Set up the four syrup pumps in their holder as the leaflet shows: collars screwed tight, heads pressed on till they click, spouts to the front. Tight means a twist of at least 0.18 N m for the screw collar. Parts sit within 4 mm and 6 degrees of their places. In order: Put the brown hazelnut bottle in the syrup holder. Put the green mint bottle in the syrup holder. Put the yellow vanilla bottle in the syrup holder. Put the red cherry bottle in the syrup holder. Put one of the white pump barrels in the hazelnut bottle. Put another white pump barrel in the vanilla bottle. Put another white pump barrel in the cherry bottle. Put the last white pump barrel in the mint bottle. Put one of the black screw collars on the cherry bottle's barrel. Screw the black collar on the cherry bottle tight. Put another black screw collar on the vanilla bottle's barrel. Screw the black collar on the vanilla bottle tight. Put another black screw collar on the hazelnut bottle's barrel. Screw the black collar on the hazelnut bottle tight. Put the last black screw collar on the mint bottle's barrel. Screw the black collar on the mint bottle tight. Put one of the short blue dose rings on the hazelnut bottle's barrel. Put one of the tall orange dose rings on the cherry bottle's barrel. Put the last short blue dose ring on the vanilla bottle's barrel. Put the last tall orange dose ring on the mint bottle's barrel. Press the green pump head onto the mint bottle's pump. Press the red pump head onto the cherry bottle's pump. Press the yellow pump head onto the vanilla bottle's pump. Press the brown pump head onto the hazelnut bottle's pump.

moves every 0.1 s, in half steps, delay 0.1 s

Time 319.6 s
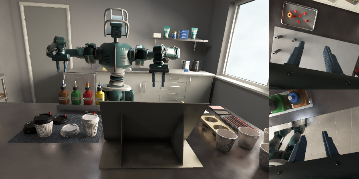C516 R362551540496600503400496493036e323520596 L536559478502595470400500493044e574509555

L566582466490498499500
L564582466492500499500
L564586468492500499500
L566584468492500499500
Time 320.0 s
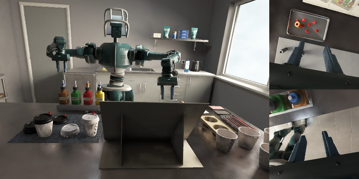C516 R362551540496600503400496493036e323520596 L550576471503593464400501493044e576516557

L564582470492500499500
L556576472492500499500
L545564475492500499500
L534546481494500501500
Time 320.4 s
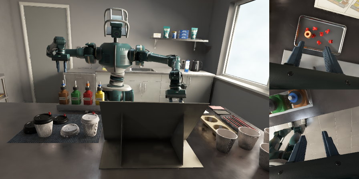C516 R362551540496600503400496493036e323520596 L563593465504591459400501493044e576524556

L521526489496500501500
L509510495
hold
hold
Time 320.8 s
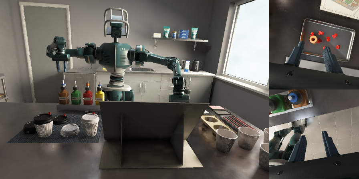C516 R362551540496600503400496493036e323520596 L567598463504590457400501493044e574528555

hold
L492500499503494504500
L486500498505486509500
L475500494506476515500e486494484
L471500494509468519500
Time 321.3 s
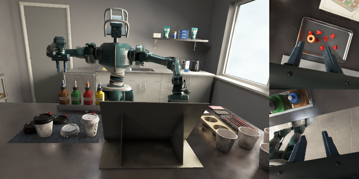C516 R362551540496600503400496493036e323520596 L565598463502591459401496486044e574528554

L463500493511462523500
L460500492514458524500
L461500494514458524500
L463498493511464523500
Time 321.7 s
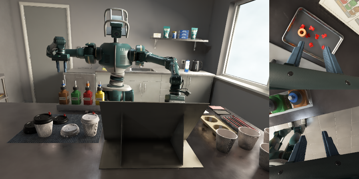C516 R362551540496600503400496493036e323520595 L556597461498594467410483459044e569528549

L473500496509472517500
L481500497506480511500
L490500499503490506500
hold
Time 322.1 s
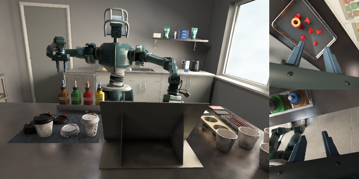C516 R362551540496600503400496493036e323520595 L550597459493596471421477443044e565528546

hold
hold
B500503500
B500509500
B500518500
